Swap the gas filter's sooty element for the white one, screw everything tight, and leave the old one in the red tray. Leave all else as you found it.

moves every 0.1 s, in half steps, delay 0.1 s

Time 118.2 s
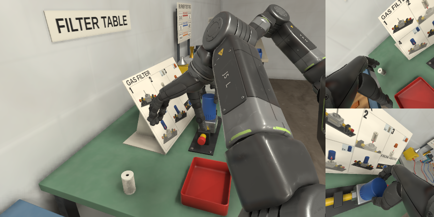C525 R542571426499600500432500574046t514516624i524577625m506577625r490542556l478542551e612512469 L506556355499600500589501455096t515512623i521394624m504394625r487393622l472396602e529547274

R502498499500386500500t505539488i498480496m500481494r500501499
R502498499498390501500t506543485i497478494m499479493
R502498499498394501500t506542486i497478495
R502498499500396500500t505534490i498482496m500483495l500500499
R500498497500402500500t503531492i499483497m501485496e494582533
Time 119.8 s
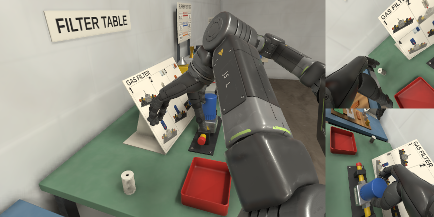C525 R543571428499600499410499457052t514513624i524579625m505579626r490543555l478542550e623536487 L506556355499600500589501455096t515512623i521394624m504394625r487393622l472396602e530547274

R502498499502578499500t501493500i500508500m500507500r500499502l500500502
R502498499500594500500t500492499i500512499m501511499r500498506l500499503
R502498499500606500500t500494500i500509500m501509500r500498504l501498506
R500498500500612500500t500498500i500502500m501502500r500498507l501499503e440436440
R499498498502614499500i500497500m500498500l501498504
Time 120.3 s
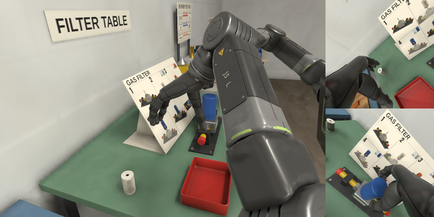C525 R543572426499600498408500539071t515505624i524591625m506590625r490541561l478540555e616523479 L506556355499600500589501455096t515512623i521394624m504394625r487393622l472396602e529547274

R499496498503616500500t500501500r500500504l501498503e425438416
R502496499502616499500i500498500r500500502
R504496499502616499500r500500502l500500502e440444403
R504498499502616499500e452440394
R503496500502614499500e458452400
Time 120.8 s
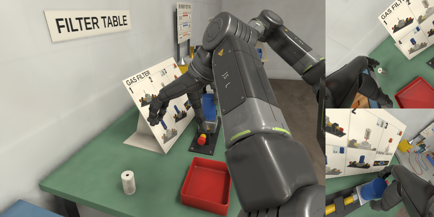C525 R541571425499600500474500597067t515506624i524588625m506588625r490540566l479538559e602512462 L506556355499600500589501455096t515512623i521394624m504394625r487393622l472396602e529547274

R501496502500614500500e455480419
R501498502500614500500
R501498502500614500500
R503500500500614500500e463524475
R504500502500614500500
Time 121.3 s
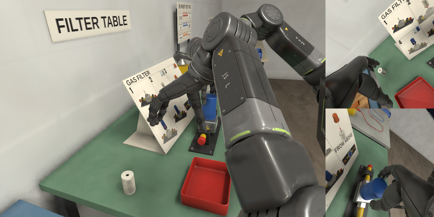C525 R538571426499600501568500573067t515506624i524587625m506588625r490540566l479539559e592508444 L506556355499600500589501455096t515512623i521394624m504394625r487393622l472396602e529547274

R506498501500614500500
R504498502500612500500
R504498502500612500500e499534547
R504500502498612501500
R502500503498614501500
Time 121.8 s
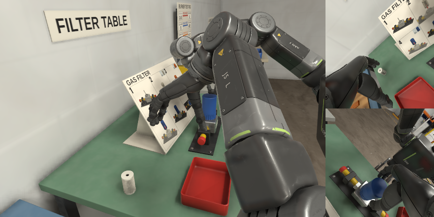C525 R539571429501600502598499483067t515506624i524587625m506588625r490540566l479539559e588514447 L506556355499600500589501455096t515512623i521394624m504394625r487393622l472396602e529547274

R502498503498616501500e547510569
R503496500498616501500e558516581
R506498501498614501500e573516585
R503498500500614500500e582512577
R503498500501614502500e588504565
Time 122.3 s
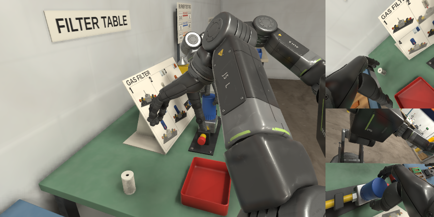C525 R541571430502600500537499407067t515506624i524587625m506588625r490540566l479539559e600518465 L506556355499600500589501455096t515512623i521394624m504394625r487393622l472396602e529547274

R503498500500612503500e593500554
R503496500501614504500e595490540
R502496499500610503500
R503496498500578503500
R503498498500536503500
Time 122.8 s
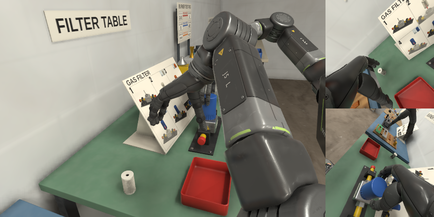C525 R543571429502600499444500417067t515506624i524587625m506588625r490540566l479539559e622515476 L506556355499600500589501455096t515512623i521394624m504394625r487393622l472396602e529547274

hold
hold
hold
R503496498t500505500i500495500m500496500
R503496498501498502500m500495500e496508505
